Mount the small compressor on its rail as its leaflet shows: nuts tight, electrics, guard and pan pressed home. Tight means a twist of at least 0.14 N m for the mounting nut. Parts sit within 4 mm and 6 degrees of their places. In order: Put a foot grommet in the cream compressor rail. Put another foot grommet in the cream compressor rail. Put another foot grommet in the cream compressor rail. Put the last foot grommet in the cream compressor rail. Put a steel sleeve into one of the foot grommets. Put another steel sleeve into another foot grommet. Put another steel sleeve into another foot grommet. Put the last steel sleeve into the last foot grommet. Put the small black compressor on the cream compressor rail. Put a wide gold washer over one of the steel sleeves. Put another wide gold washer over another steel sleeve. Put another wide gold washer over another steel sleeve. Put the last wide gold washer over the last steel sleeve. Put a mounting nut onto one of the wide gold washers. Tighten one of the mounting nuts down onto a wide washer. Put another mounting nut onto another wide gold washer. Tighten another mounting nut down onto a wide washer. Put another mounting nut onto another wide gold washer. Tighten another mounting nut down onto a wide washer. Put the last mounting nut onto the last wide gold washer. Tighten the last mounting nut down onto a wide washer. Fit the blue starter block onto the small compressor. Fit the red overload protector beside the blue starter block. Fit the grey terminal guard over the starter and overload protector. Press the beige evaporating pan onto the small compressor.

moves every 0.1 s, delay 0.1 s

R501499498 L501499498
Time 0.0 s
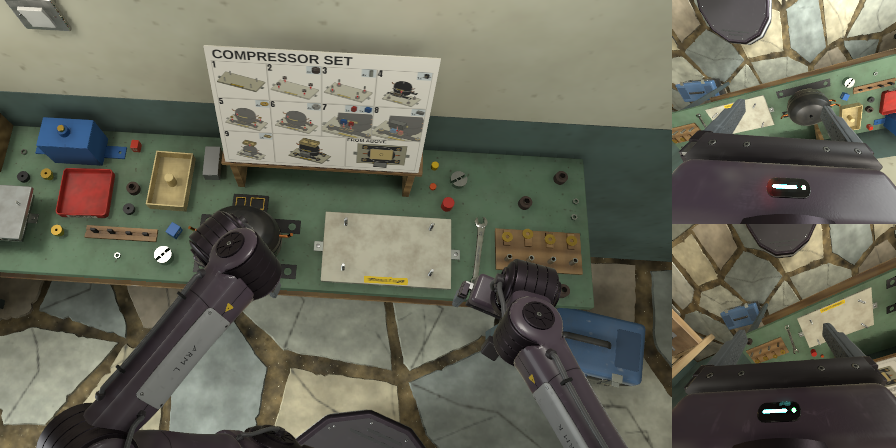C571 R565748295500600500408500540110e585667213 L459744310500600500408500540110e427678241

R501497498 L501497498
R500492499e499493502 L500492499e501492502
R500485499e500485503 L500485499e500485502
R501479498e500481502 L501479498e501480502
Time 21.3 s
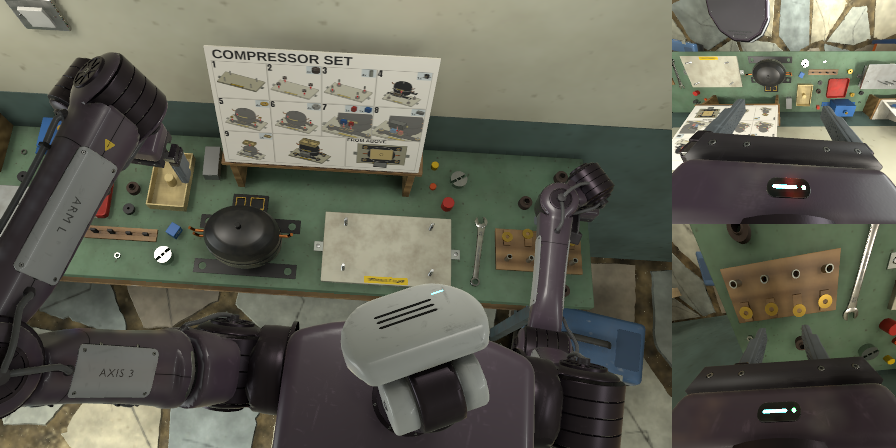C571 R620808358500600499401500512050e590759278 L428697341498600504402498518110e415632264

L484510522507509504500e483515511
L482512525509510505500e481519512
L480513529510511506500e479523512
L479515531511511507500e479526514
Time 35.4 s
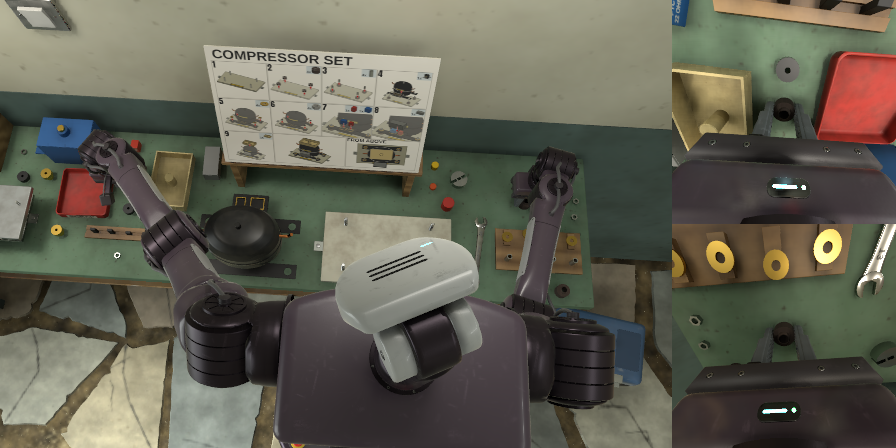C571 R613828377500600499400500505028e586760291 L376828386500600500400500505028e430737323

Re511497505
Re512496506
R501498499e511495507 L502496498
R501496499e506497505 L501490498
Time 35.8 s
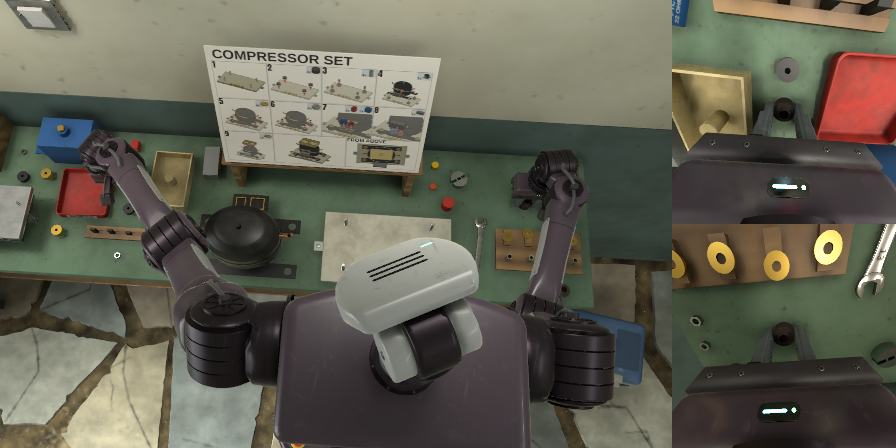C571 R613828377500600499400500505028e591758293 L376828385500600500400500505028e431737322

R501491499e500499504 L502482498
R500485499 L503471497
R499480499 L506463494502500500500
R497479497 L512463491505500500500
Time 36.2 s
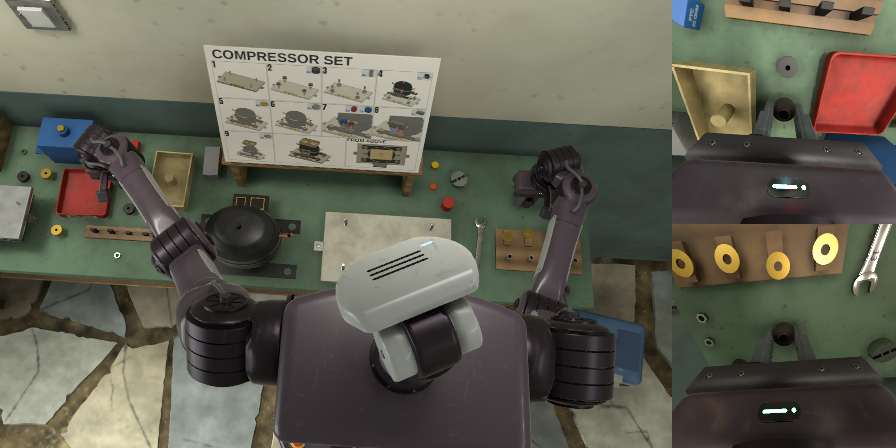C571 R613824377500600500400500505028e588759293 L376818385499600501400499505029e436745317

R495480495 L518466486507500499500
R489485493 L523468483508501499500
R484489492 L526468481510500499500
R480493490 L526469480510500499500
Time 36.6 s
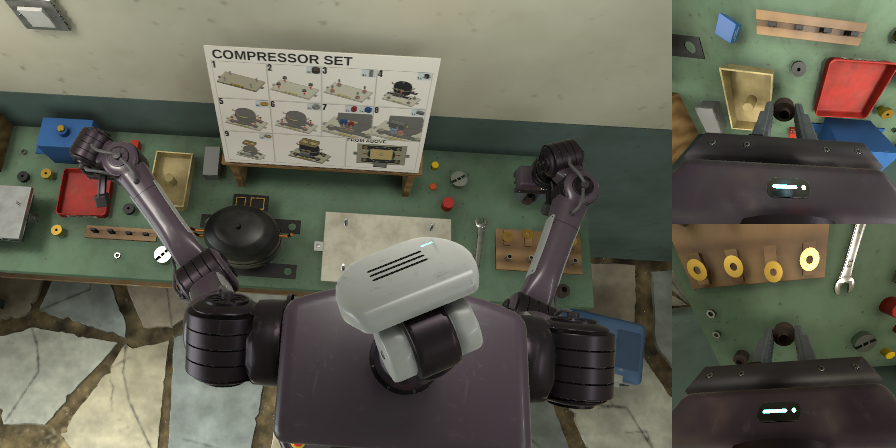C571 R609816375500600500400500505028e582760291 L385803379500599513400499506028e447756305

R476496488 L526469480510500499500
R474497488 L526469480511500499500e524510481
R475497488e488502492 L526470480510500499500e523508482
R475497488 L527472481509501499500e524506483
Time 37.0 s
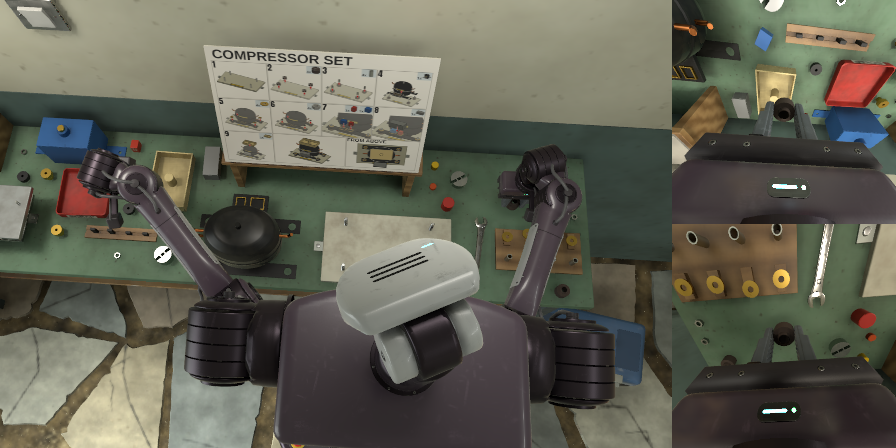C571 R599814371500600500400500505028e577762286 L394791371500596528400499505028e455760297

R476497488 L528475482508501499500e524505483
R475497488 L533483484506500499500e523504479
R475497488 L538490486503500499500
R476497488 L541495487
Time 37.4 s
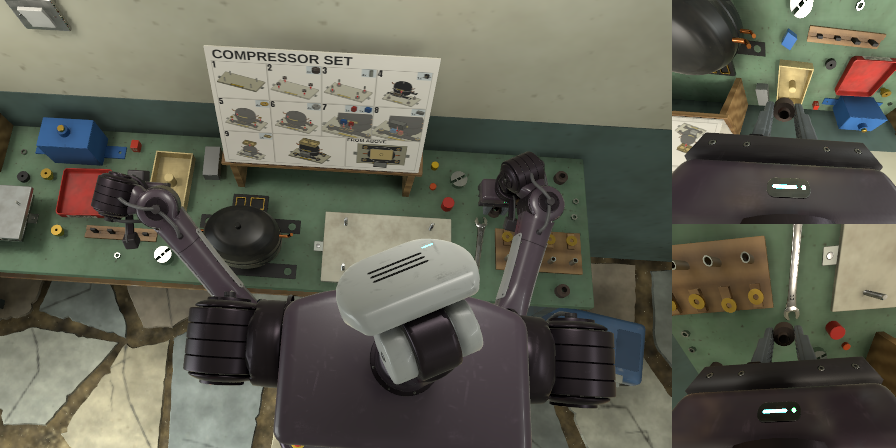C571 R586813365500600500400500505028e571763279 L410780363502592540400499505028e469763284

R476497488 L543499487e511501465
R475497488 L544500487e508500462
R475497489 L544500487501500500500e506498462
R474498492 L544500488e501496462
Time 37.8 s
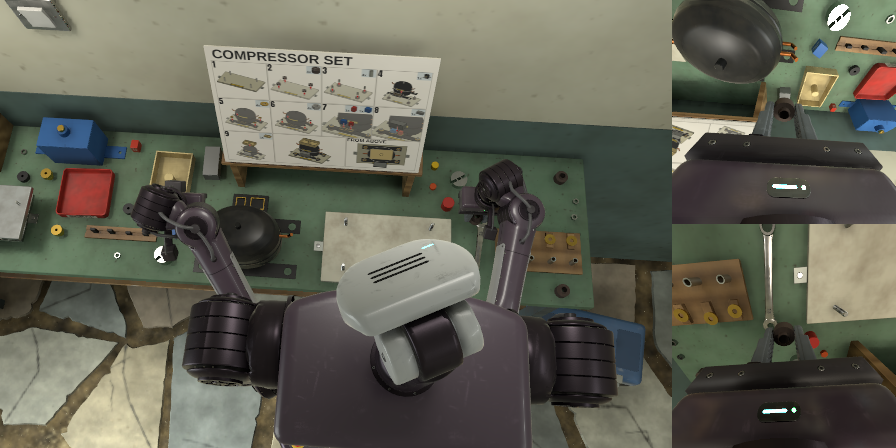C571 R575812360500600500400500505028e568763274 L429779358502592540400499505028e473763267

R474499495 L543500488e494494463
R473499498 L543500488e485493464
R473499500 L543499488e475492467
R476499501 L543499488e462491472
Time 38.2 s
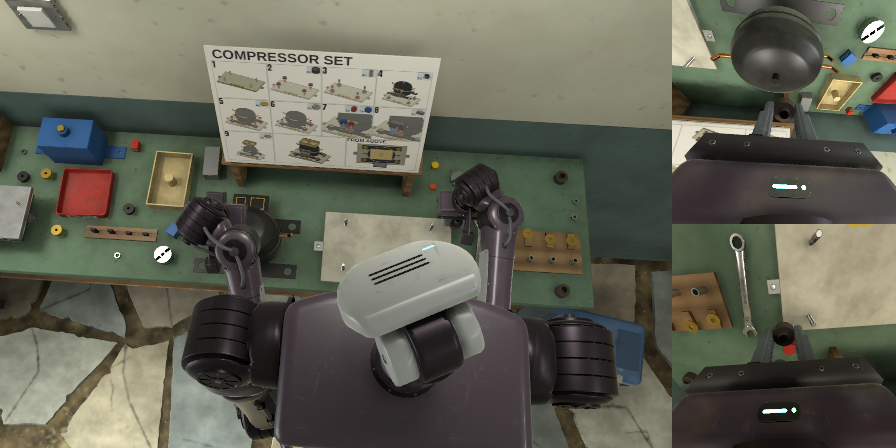C571 R563811359500600500400500505028e567763273 L448780352501591541400499505028e466760250

R480499501 L543499488e448490482
R486499500 L543500489e436488497
R491499500 L543501490e432487515
L541506489498500499500
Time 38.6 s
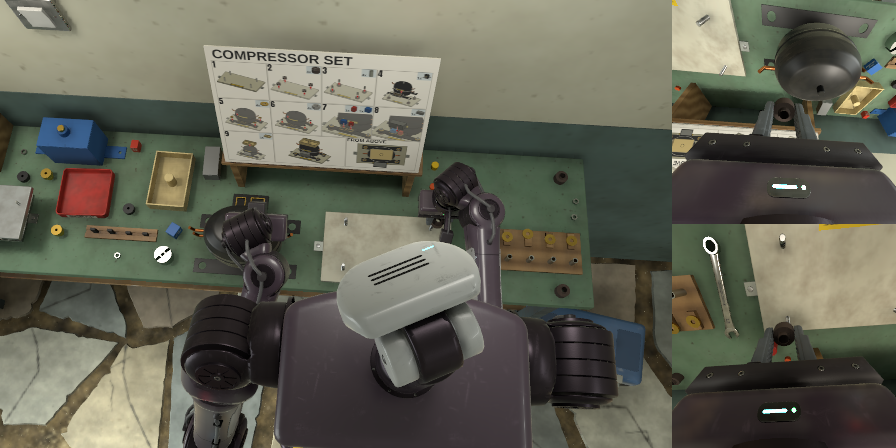C571 R556811359500600499400500505028e567763274 L465780348501591541400499505028e445755245

L538512489495500500500
R501500499 L536519489493501500500
L535524489491501500500
L536526489490500500500
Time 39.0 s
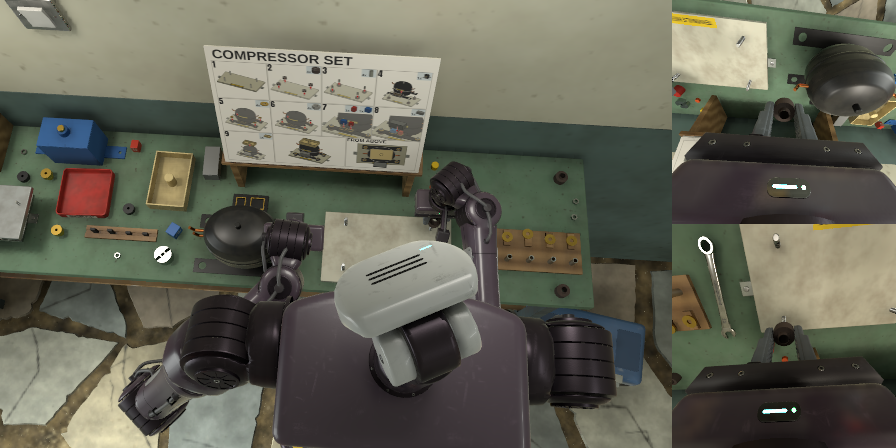C571 R555811360500600499400500505028e567763274 L484787342502595533400500506028e425752263

L535526489491500501500
L532526489490500501500
L528527489489500500500
L521528490488500500500
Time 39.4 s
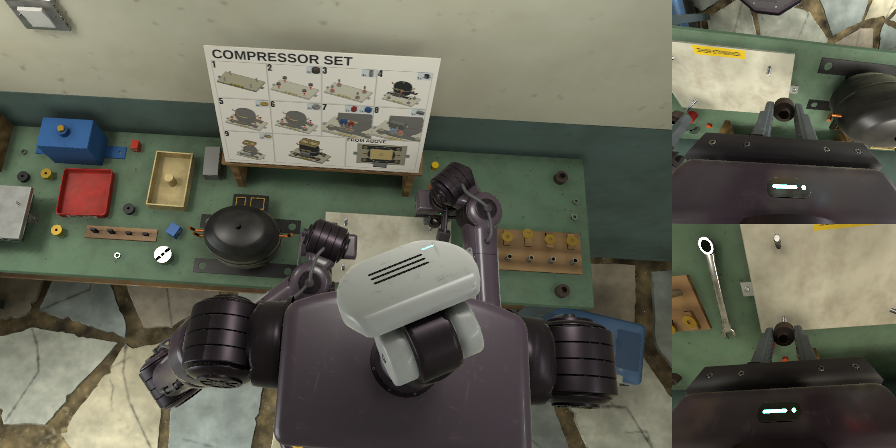C571 R555811359500600499400500505028e567763274 L498800337500598517400499505028e435758270

L513527492488501500500
L506521495491501500500
L501513497494500500500
L499505499
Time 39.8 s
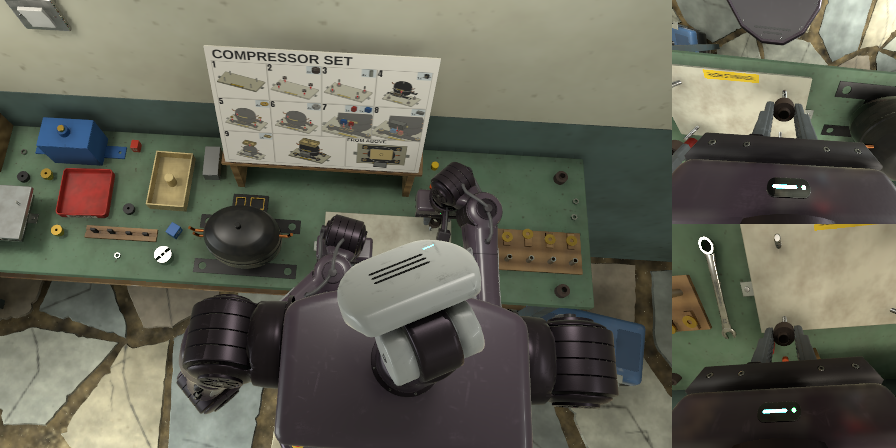C571 R555811359500600500400500505028e567763274 L504811335500600501400500506028e446762267

L499501499
hold
hold
hold
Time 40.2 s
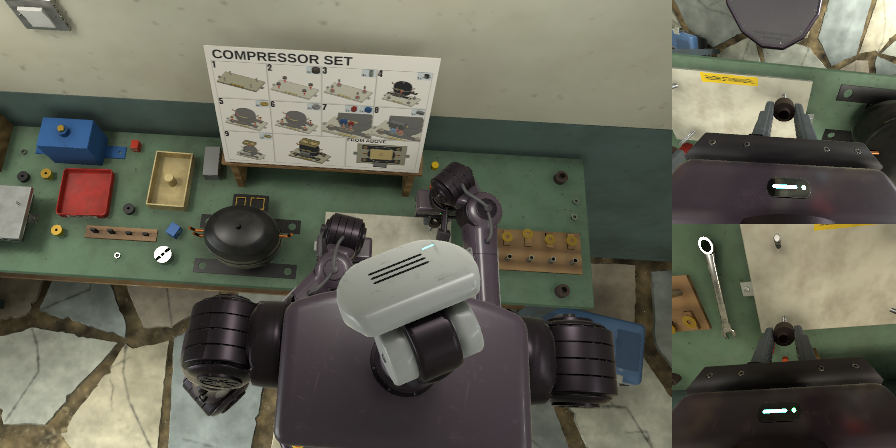C571 R555811359500600499400500505028e567763274 L503811335500600500400500506028e447762267

hold
L499500500
R500499500 L498501500
hold
R500500499
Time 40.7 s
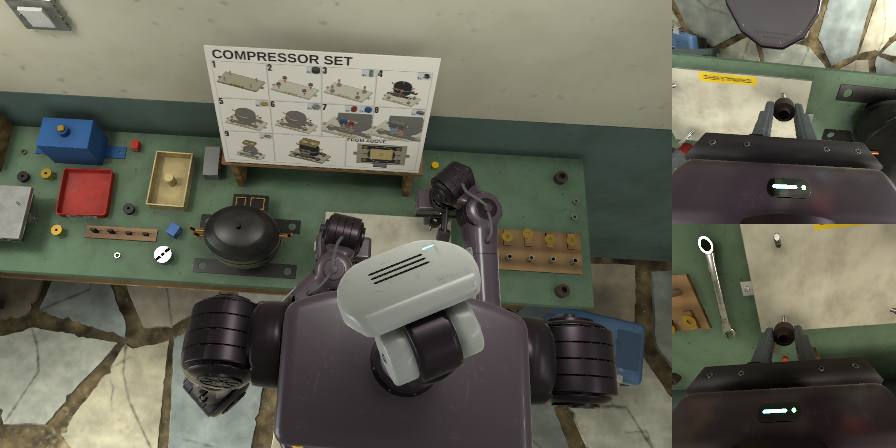C571 R555811360500600500400500505028e567763274 L503812335500600500400500506028e447762267

hold
hold
R500503499 L501503500
R499507499 L501506500
R499507499 L501507500
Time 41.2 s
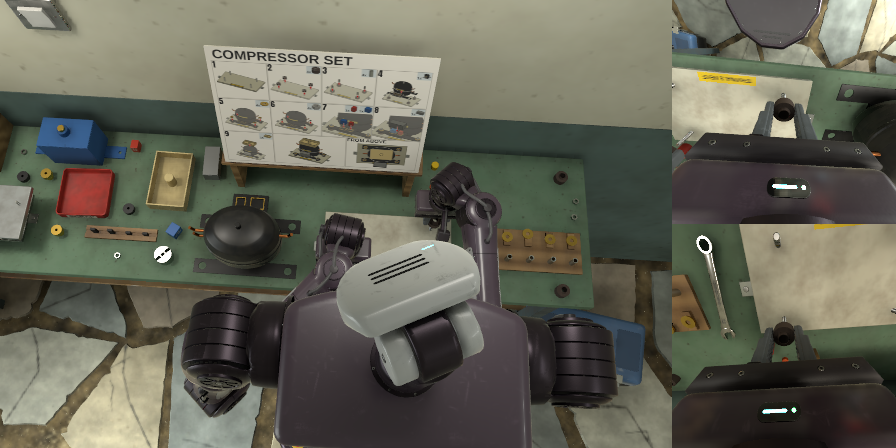C571 R555813360500600499400500505028e568764274 L503813335500600500400500506028e448762266

R500506498 L501506499
R500507499 L500507499
R500510499 L500508499
R500510499 L500509499
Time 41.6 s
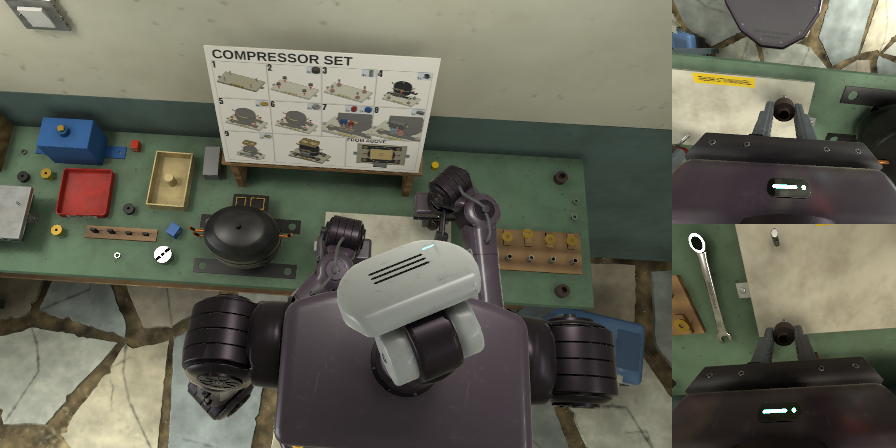C571 R555817359500600499400500505028e570764274 L503817335500600500400500506028e449762265

R500510499 L500509499
R500510499 L500510499
R500510499 L500510498
R500510500 L500509499
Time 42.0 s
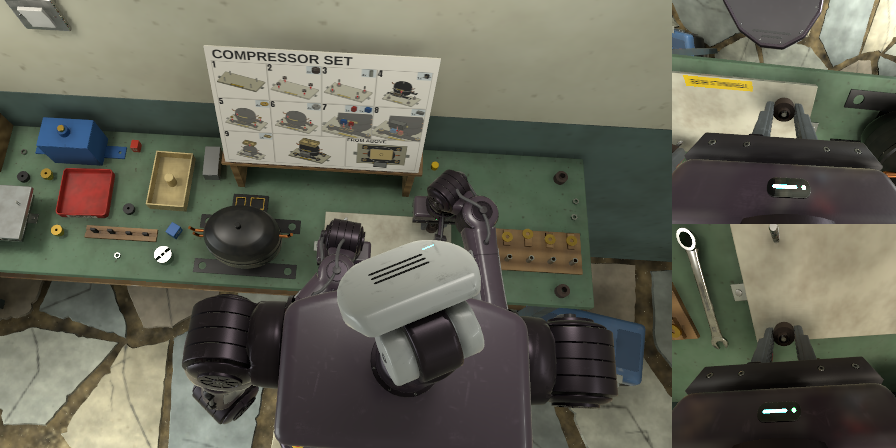C571 R555822359500600499400500505028e573764274 L503821335500600500400500506028e452762263

R500509500 L500509499
R500507499 L500507500
R500505499 L499505499
R499502499 L499503499
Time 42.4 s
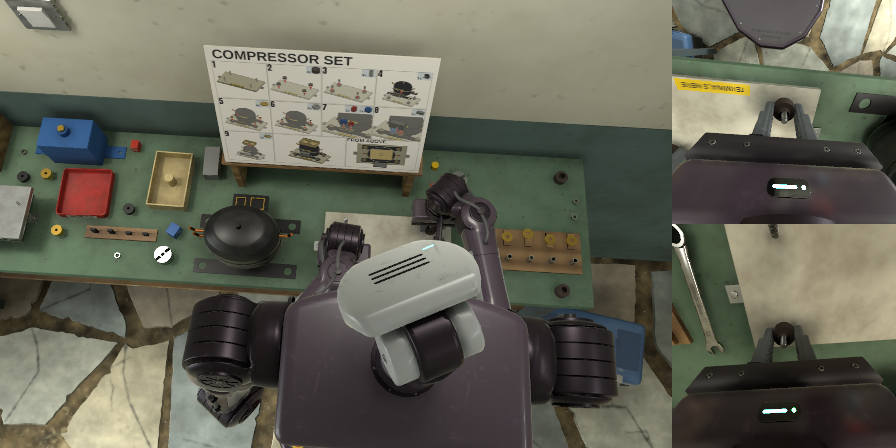C571 R555825360500600499400500505028e575764275 L503825335500600500400500506028e453762262

hold
hold
hold
L501499499
hold
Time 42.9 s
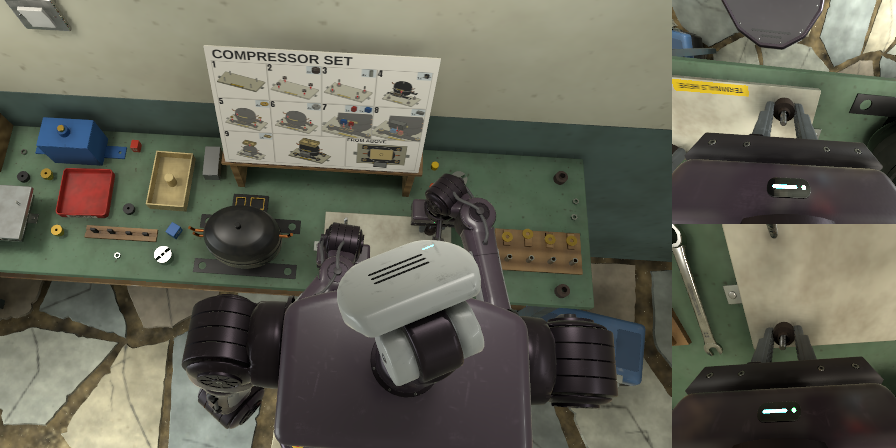C571 R554825360500600499400500505028e576764275 L503825335500600500400500506028e454762262

hold
R500500498500500500515 L500499500500500500516
hold
R500499499
hold
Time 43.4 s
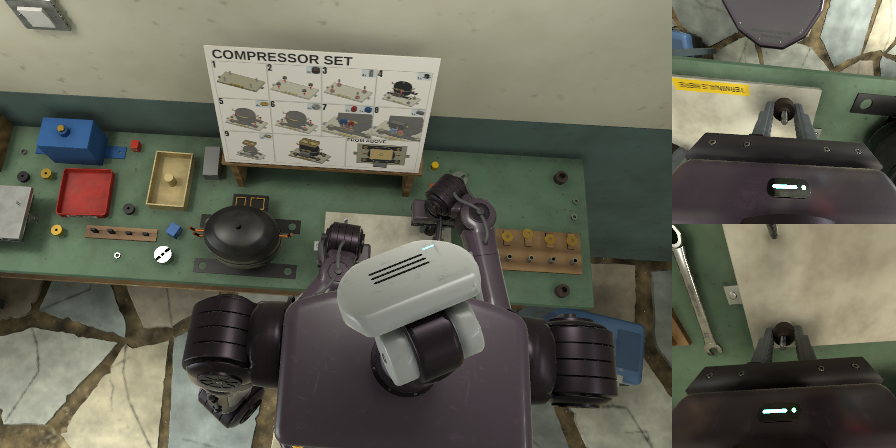C571 R554825359500600499400500505029e576764275 L503825335500600500400500506028e454762262

hold
hold
hold
hold
R500492499 L500493499
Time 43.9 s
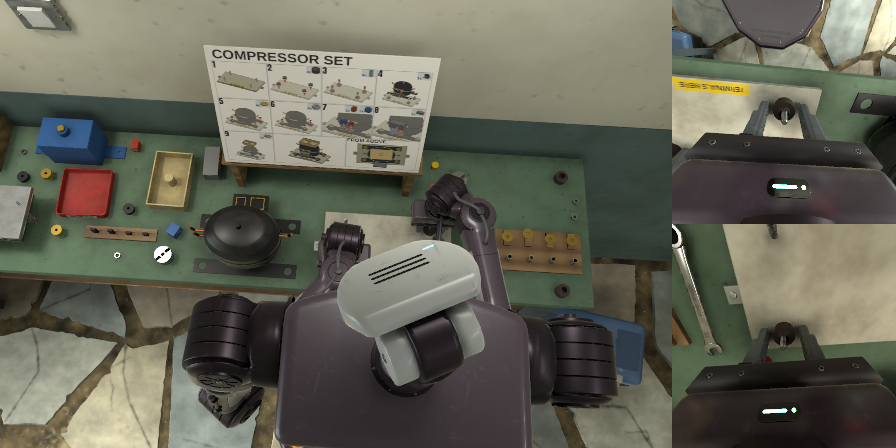C571 R555825359500600499400500505043e575764275 L503825335500600500400500506044e454762262

R500483499 L500485498
R503474500501500500500 L499474499
R509470501 L497466499502500500500
R521478504502500500500 L493464500506500500500
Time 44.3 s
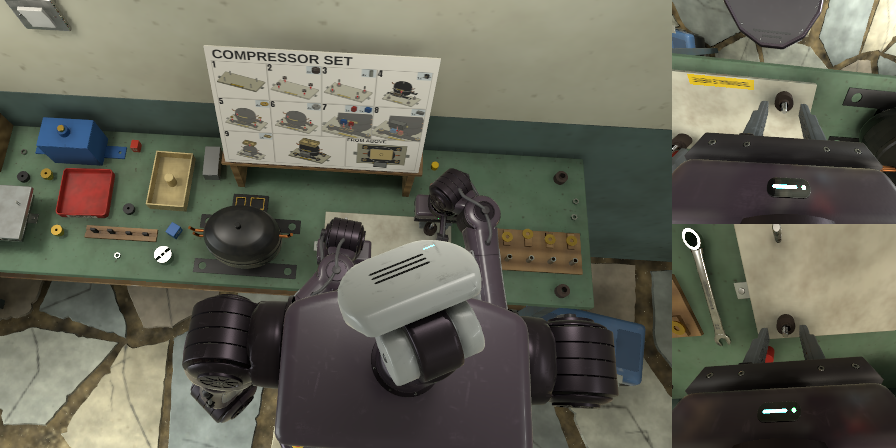C571 R557815360500600500400500505043e570764273 L503814335500600502400500505044e448762265

R534489507503500500500 L489465502509500500500
R541495508504500499500 L485467504511500499500
R543497509505500499500 L480469505512500499500
R544498511 L477469506512500500500
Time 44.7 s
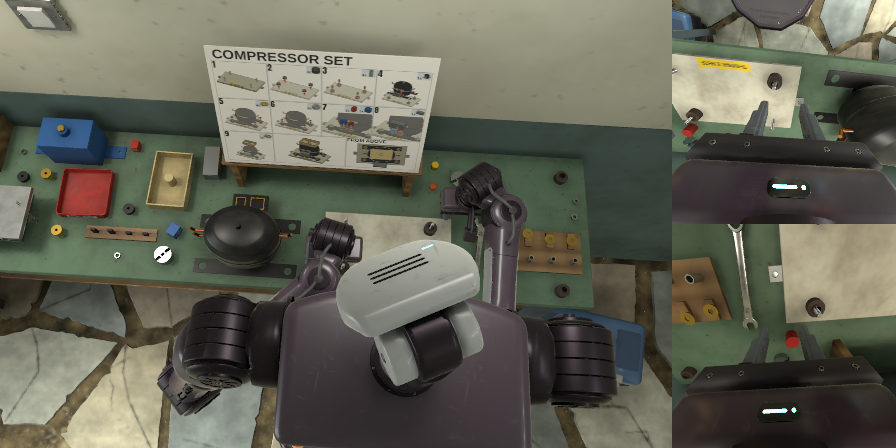C571 R574812364500600506400500505043e571764274 L496799337501598518400500505044e433757266

R542499514501500500500 L475469508511500500500
R540500517 L473470509511500499500
R539500518499500500500 L473471509511500499500
R540500518 L472474508509500500500
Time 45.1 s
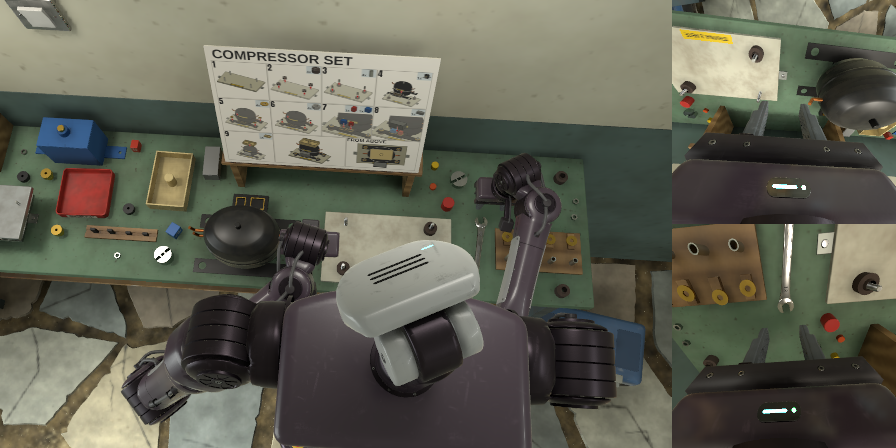C571 R592812371500600506400499505043e575763283 L484786341502594535400500506044e423750261

R540500518499501500500 L470479509507500500500
R540500518498501500500 L467487509504500500500
R541500518 L462494508
R541500518499500499500 L460498508
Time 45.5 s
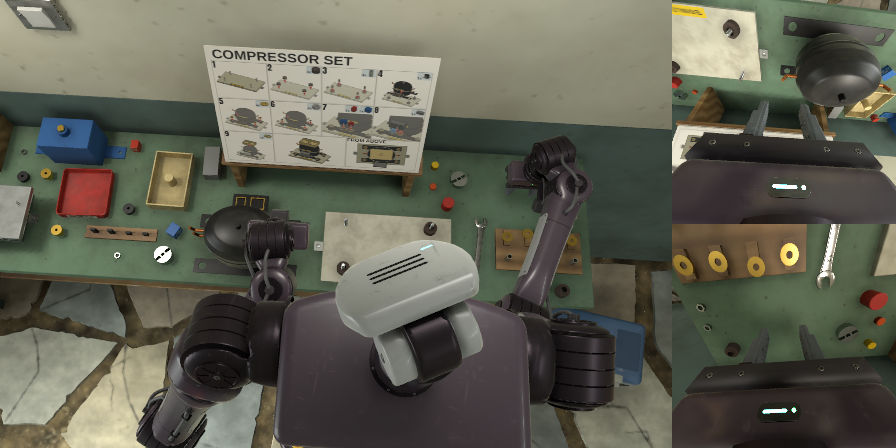C571 R610813380499600504400499506043e584759295 L469779346503591541400501506044e441754244

R540500518498500499500 L459499507
R539500519 L460500507
R538501519499500500500 L463501506
R533505516 L471501504
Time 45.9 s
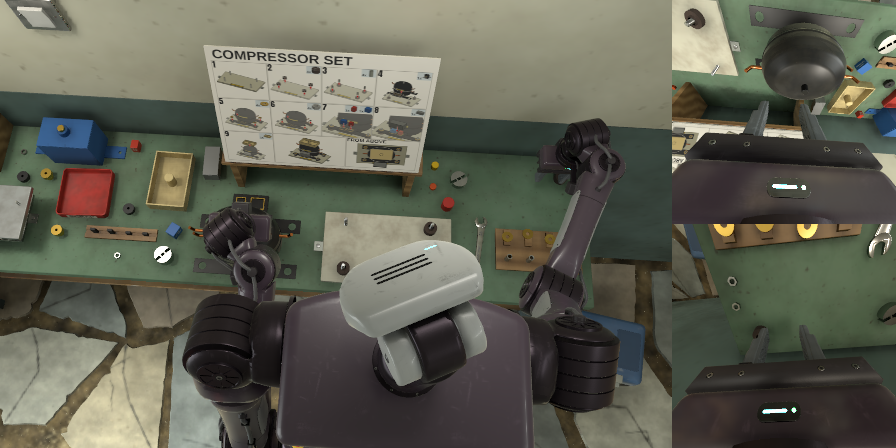C571 R626813388500600501400499506043e594753304 L454779348503591541400500506044e464757244

R527509512499500500500 L481500503
R516512505 L490500501
R506511501
R500507498
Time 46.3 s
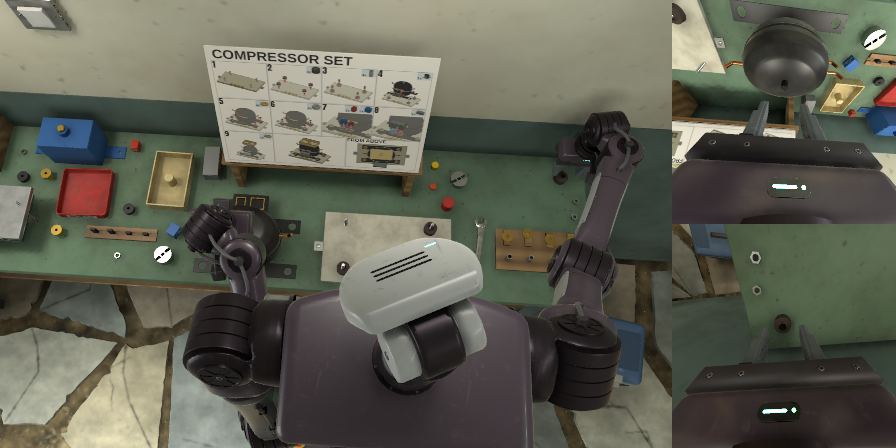C571 R636819393499600499400499506043e605742313 L447779350502591540400500506044e472759251

hold
R498499499
hold
hold
hold
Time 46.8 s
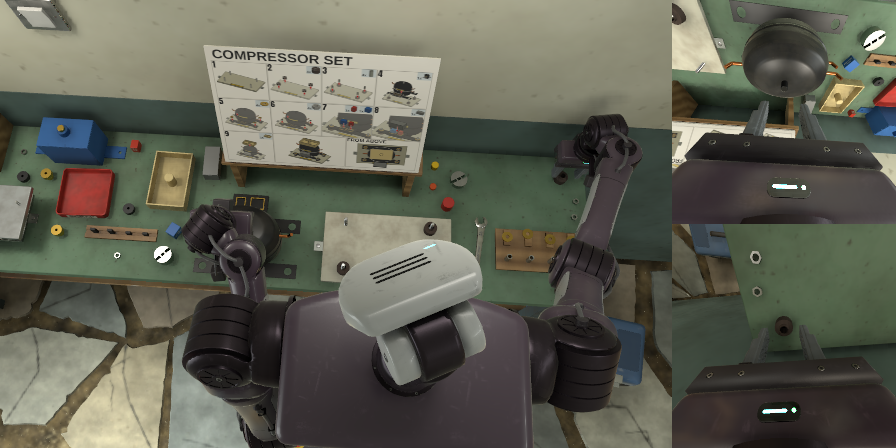C571 R636820392499600500400499506043e605742313 L447779350502591540400500506044e472759251

R497498499
R496498499 L498500499
R497498499
hold
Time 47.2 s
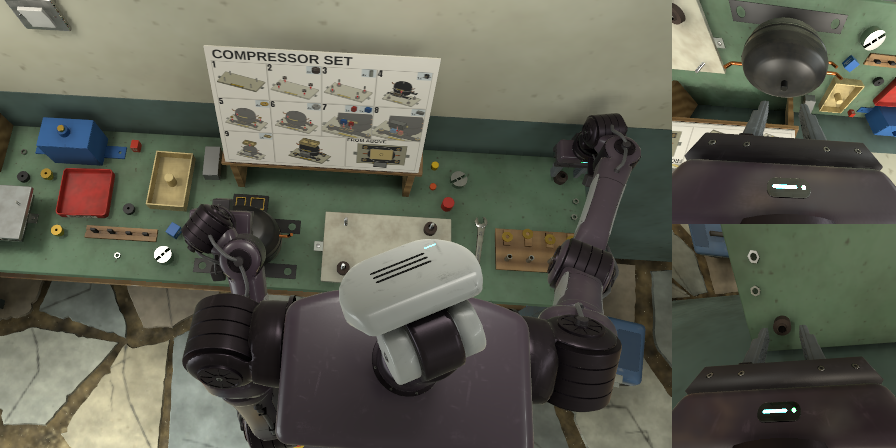C571 R635820393499600500400499506043e605742313 L447779350502591540400500506044e472759251

hold
R500502499
R500505499
R501505499
R500505500
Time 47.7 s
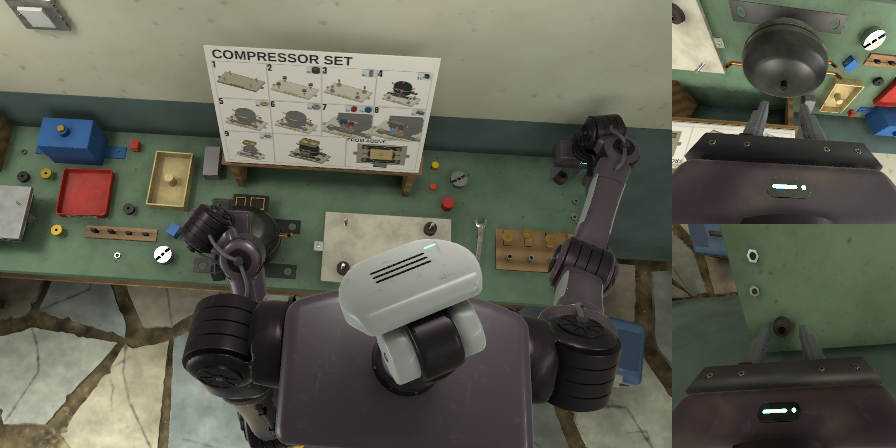C571 R636821393499600500400499506043e605741314 L447779350502591540400500506044e472759251

R500505500
R499506499
R499508499
R499509499
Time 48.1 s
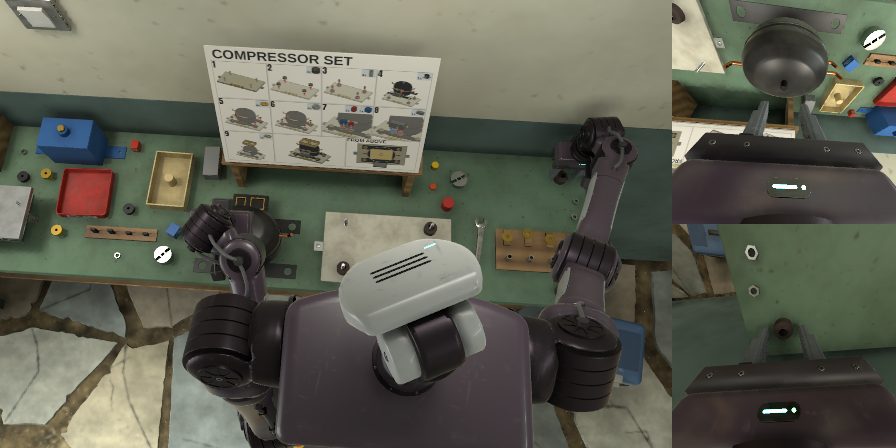C571 R636825393499600500400499506043e605739316 L447779350502591540400500506044e472759251

R499508498
R499505498
hold
hold
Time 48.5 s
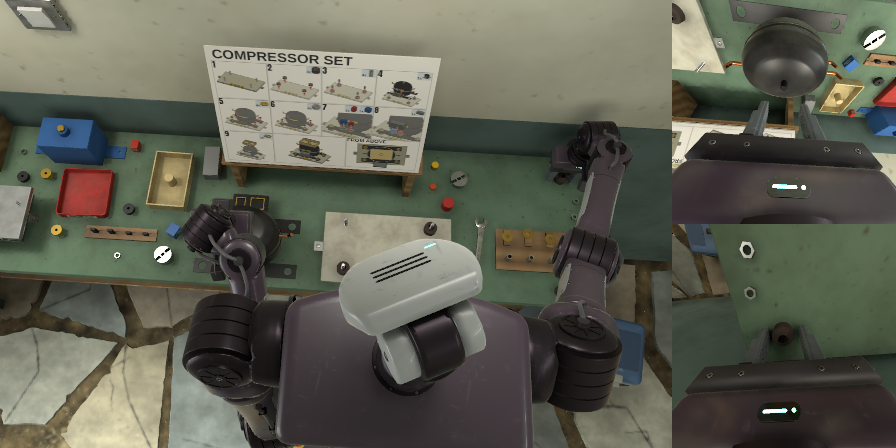C571 R636828393499600500400499506043e605738317 L447779350502591540400500506044e472759251

R498499498500500499497
hold
hold
R499498499
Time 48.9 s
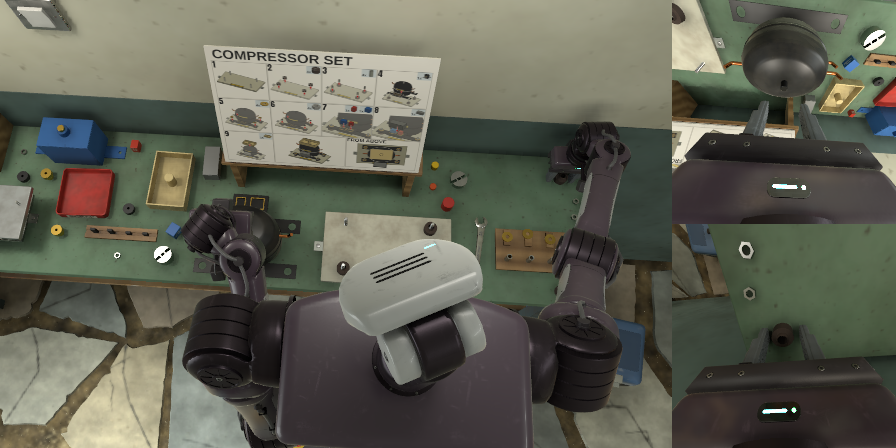C571 R636829393500600499400500506043e605738317 L447779350502591540400500506044e472759251

R499498499500500500497
hold
R499498498500500500497
hold
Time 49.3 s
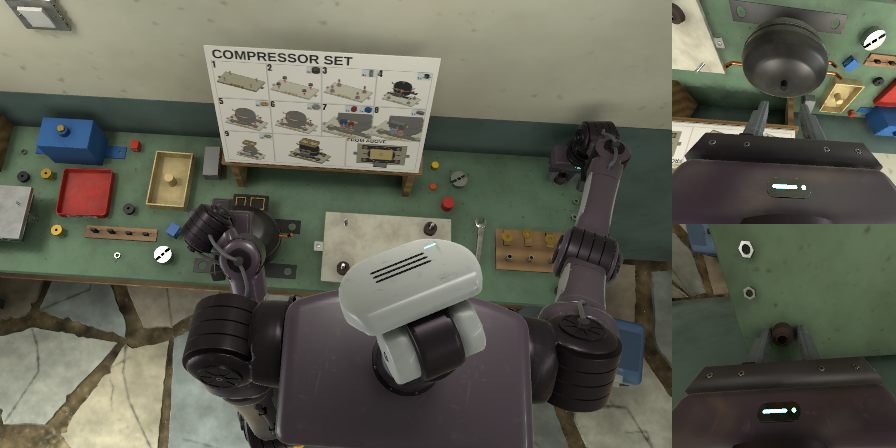C571 R636829393500600499400500506035e605738317 L447779350502591540400500506044e472759251

R499498498501500500497
hold
R499499498500500500497
hold
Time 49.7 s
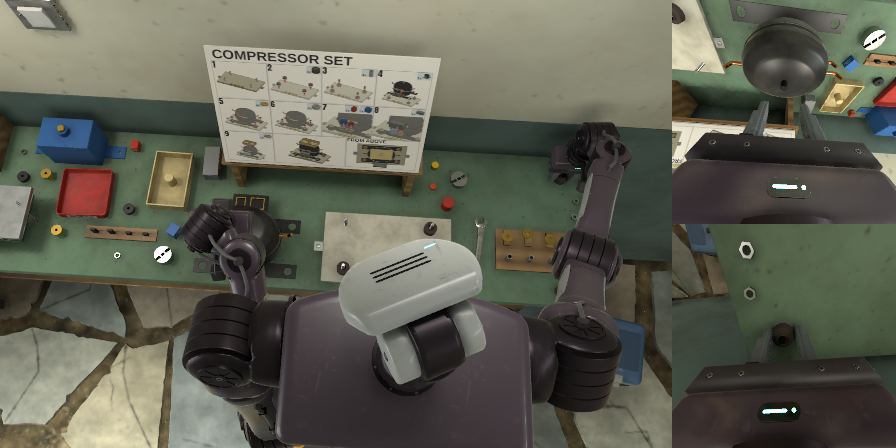C571 R636829393500600500400500506032e605739316 L447779350502591540400500506044e472759251

R499498499500500500497
hold
R499498498500500500497
hold
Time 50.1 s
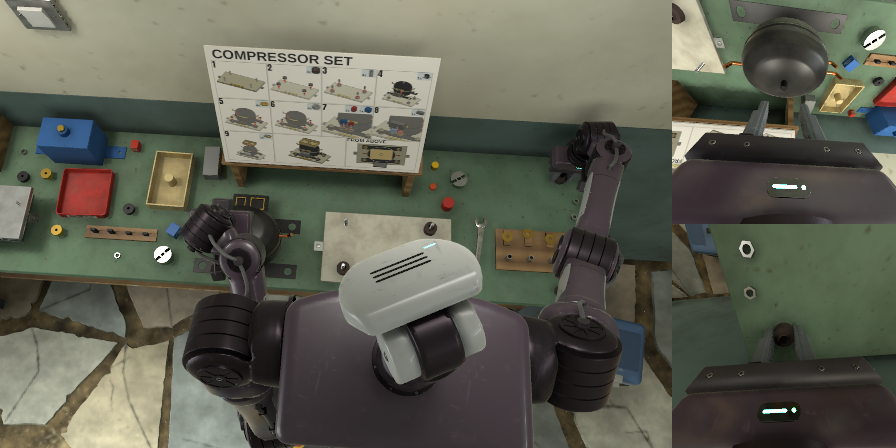C571 R636828393500600500400500506027e605738317 L447779350502591540400500506044e472759251

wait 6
Re503494504
Re506489507
Re506486509
Re505484511
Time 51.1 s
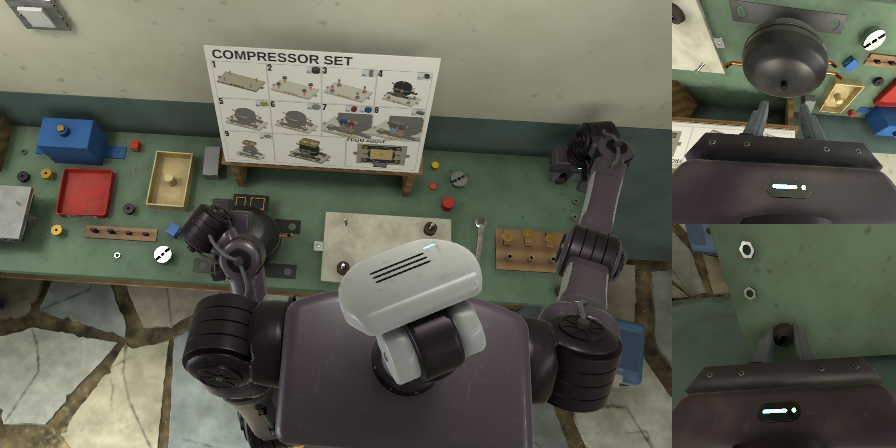C571 R636828393500600500400500506027e607735319 L447779350502591540400500506044e472759251

Re504483512
Re502482513
R498498498e500481514 Le494501501
Re498481515
